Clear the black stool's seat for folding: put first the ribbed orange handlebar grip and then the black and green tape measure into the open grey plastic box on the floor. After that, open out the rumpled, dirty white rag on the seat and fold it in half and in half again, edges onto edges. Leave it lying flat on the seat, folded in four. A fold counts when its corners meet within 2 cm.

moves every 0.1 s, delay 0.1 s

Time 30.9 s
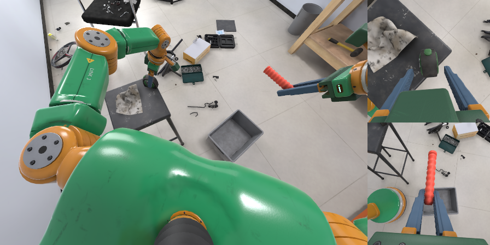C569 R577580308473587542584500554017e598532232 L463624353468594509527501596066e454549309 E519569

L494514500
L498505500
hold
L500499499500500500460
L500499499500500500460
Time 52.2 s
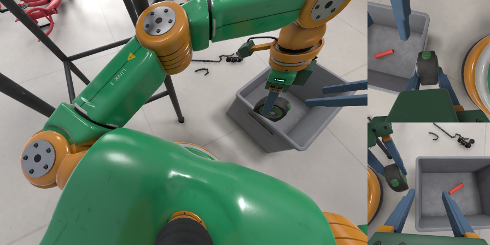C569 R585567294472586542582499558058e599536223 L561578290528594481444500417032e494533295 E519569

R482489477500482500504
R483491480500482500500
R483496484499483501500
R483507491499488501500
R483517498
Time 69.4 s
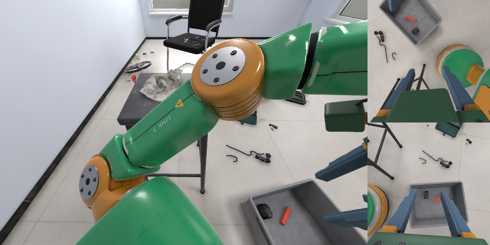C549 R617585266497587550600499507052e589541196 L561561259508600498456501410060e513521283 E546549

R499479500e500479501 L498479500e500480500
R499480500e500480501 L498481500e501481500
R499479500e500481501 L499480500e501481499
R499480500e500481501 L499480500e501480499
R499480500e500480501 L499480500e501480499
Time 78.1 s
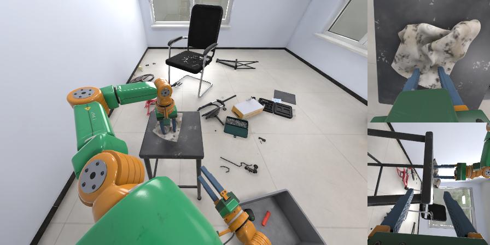C549 R517617292446507584504401511065e577588207 L484616336500600500597500523039e440552310 E546549

L501500497
L504501495500501500500
L506501493500503500500
L510500490500504500500
L515500486500505500500
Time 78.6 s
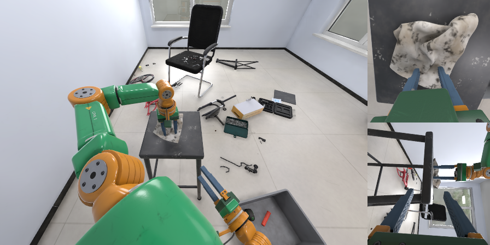C549 R517617292446507584504401511065e577588207 L486616334500600500598500520039e441551311 E546549

L518500482500507499500
L519500480499507499500
L518500481499507500500
L519500481499507500500
L519500481500507499500
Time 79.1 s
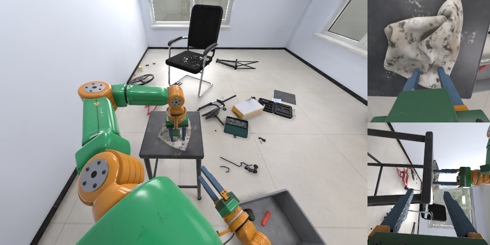C549 R517617292446507584504401511065e577588207 L496616325499600500600500508039e446550314 E546549

L519500481500507499500
L519500481499507499500
L519500480499508499500
L516500483499507499500
L511501488499504499500
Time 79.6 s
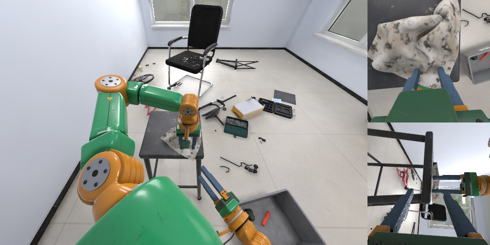C549 R516617292446507584504401511065e577588207 L506616315500600500600500494039e455548318 E546549

L507501493500502500500
L503501496500501500500
hold
hold
hold
R499501506
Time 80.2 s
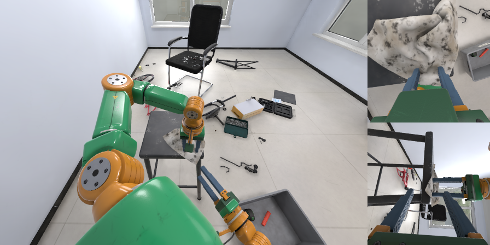C549 R517617292446507584504401511065e577588207 L508617312500600500600500491039e458547319 E546549

R497501513
R494501516
R492502517
R490502517
R489501515500500500477
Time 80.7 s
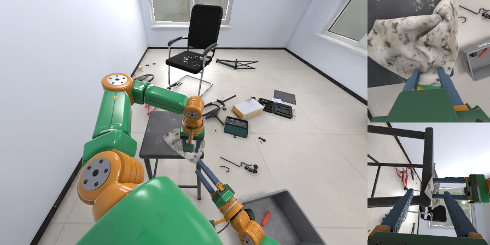C549 R514617299445507583504401511065e574589213 L508617312500600500600500491039e458547319 E546549

R493499509
R498497503500500499466
R500495499
R500495499
hold
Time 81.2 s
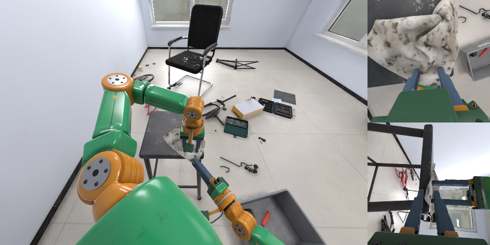C549 R511616303445507583503401511020e572591216 L508617312500600500600500491039e458547319 E546549

R500499499
hold
R500499499500500500480
hold
hold
hold
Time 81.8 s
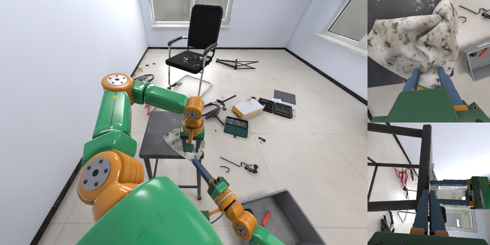C549 R511616303445507583503401511002e572591216 L508617312500600500600500491039e458547319 E546549

hold
hold
L499489500
L497479501500499500497
R500500499 L492480504500493500500
L485488508500486500500
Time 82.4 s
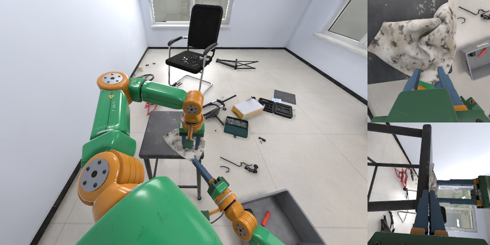C549 R511616303445507583503401511002e572591216 L507611313500600500600500493036e457546318 E546549

L479494511500482500500
L475498513500479500497
L473499514500478501500
L473499514501478501500
L474499514501477501500
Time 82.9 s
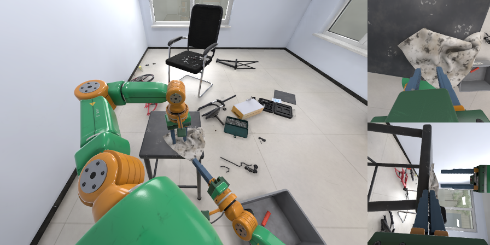C549 R511616303445507583503401511002e572591216 L495608320501600499596499529033e445549313 E546549

L473500514500477502495
L473500515500478502500
L475500513501480501500
L484500507501487501500
L494499502501495501500
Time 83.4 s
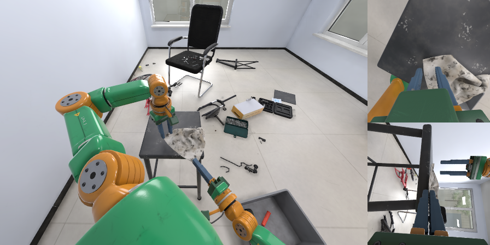C549 R511616303445507583503401511002e572591216 L482608327501600499578499563028e436553307 E546549

hold
hold
L499508499501502499500
L498516499503505497500
L498517499503506497500
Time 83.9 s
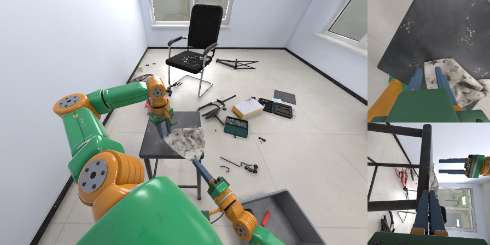C549 R511616303445507583503401511002e572591216 L482611328502600501578498563028e435554306 E546549

L498515498503505497500
L499510498502503498500
hold
hold
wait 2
L499500500
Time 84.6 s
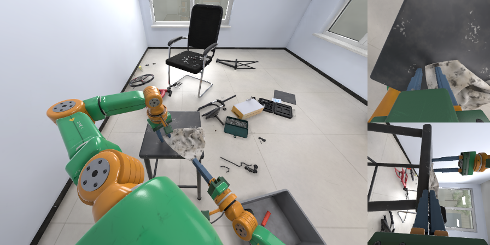C549 R511616303445507583503401511002e572591216 L481616328505600504581493558028e432555303 E546549

L499501500
L500502499
L500502499500500500495
L501502500
L504502502501500499494
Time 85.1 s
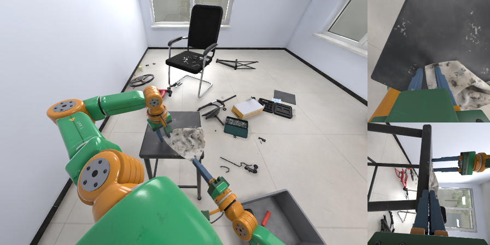C549 R511616304445507583503401511002e572591216 L481617328505600504581494558023e432555303 E546549

L504502502
L504502502500500500491
L505502503500500500491
L504501502500500499497
L503501501
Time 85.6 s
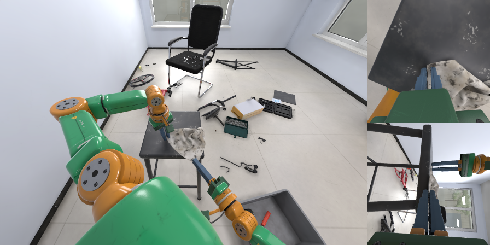C549 R511616304445507583503401511002e572591216 L482617329505600504581494558008e433555304 E546549

L502502501501500500500
L502502501
L503502501
hold
hold
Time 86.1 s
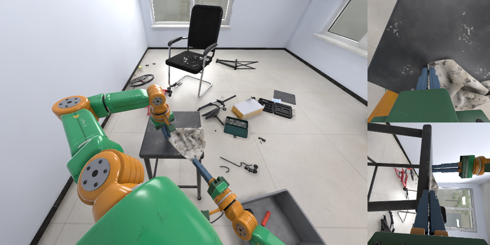C549 R511616304445507583503401511002e572591216 L484616330506600505581493558003e434554305 E546549

hold
hold
Re502496504
R501499500500500501500 L500501500
R501490501496502505500e504497500 L502491502501501500500
R500478502491503510500e505497495 L505479505502502501500
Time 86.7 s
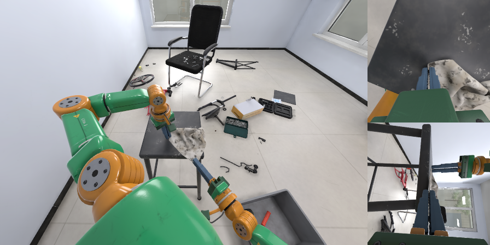C549 R511615304446507584505401512002e572590217 L484616330506600505581492558002e434554305 E546549

R498470503490502513500e509489502 L506472507503502501500
R497469504490502513500e513478515 L506471509503502501500
R497473506489503513500 L504474510503502501500
R497475507488503514500 L503475512503502501500
R496476508488503514500 L501475513504502501500
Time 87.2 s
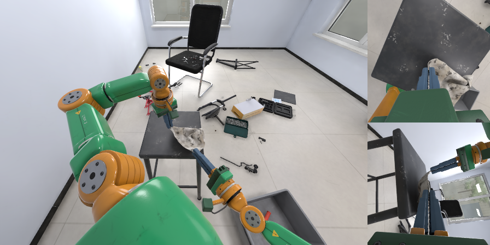C549 R510600306447513584528409531002e578581222 L486602335505599510584491554002e437552308 E546549

R496477508489503513500 L501476513504502501500
R495477508489503513500 L500477512504502501500
R494477508488504513500 L499477512504502501500
R493478508488504513500 L498478511503502502500
R492479507489503513500 L497478511503502502500
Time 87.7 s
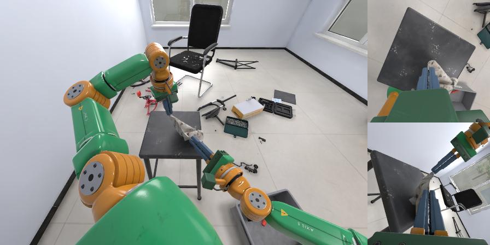C549 R507588311448519583550428548002e579566231 L486589343504599516586489550002e441548311 E546549

R491479507489503513500 L496479511504501501500
R491478507489503513500 L496479510504501501500
R490479506489503513500 L494480510504502501500
R489481506489503514500 L493482510504502501500
R487482506489503514500 L492484509504502502500
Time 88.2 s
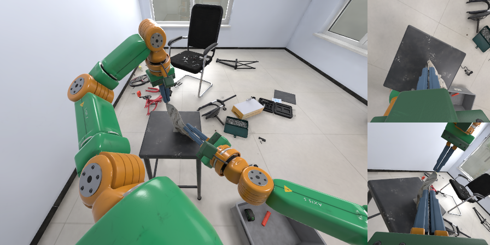C549 R502577315447525581568455558002e576554238 L484578349503598521588488547002e444545312 E546549

R487483505489503513500 L491485508504502502500
R487485504489503513500 L490486508504502501500
R486485504489503513500 L488488507504502501500
R486486505489503513500 L488488507504502501500e497494497
R486486505489503513500 L488489507503502502500e496493496
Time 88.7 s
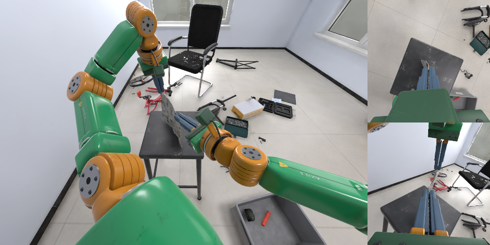C549 R494568319445530578578486561002e570545243 L478570354502596527590486542002e445543312 E546549

R491490502493502509500 L492492504503501501500e497495497
hold
hold
hold
R500500499
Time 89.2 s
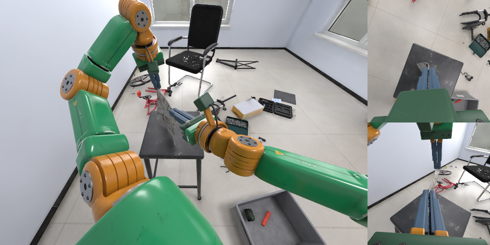C549 R491565320443531577580500559002e567542245 L476568356501595530590486541002e443541311 E546549

hold
hold
hold
hold
hold
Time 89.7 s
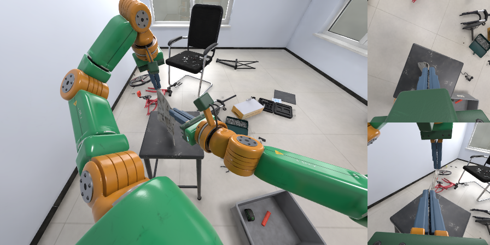C549 R491566320444531577580500559002e567542245 L476568356501595530590486541002e443541311 E546549

hold
hold
hold
hold
hold
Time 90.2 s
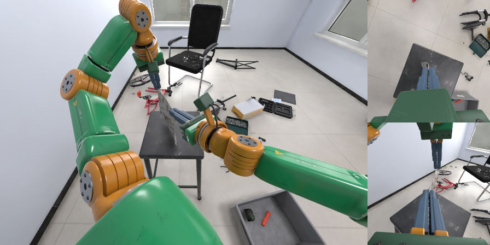C549 R491566320444531577580500559002e567542245 L476568356501595530590486541002e443541311 E546549

hold
hold
hold
hold
hold
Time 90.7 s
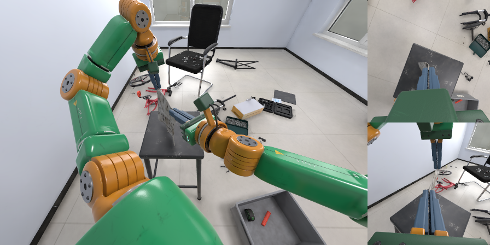C549 R491566320444531577580500559002e567542245 L476568356501595530590486541002e444541311 E546549

hold
hold
hold
hold
hold
